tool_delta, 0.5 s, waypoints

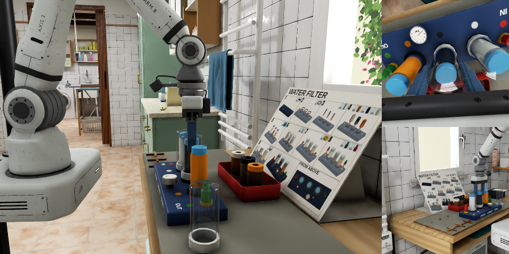R 2 171 715, 0 100 0, -3 0 100, 51. Base. Camera 309, 0 18 98, 100 0 0

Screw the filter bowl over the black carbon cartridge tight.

R499500500500500629490 B500500500
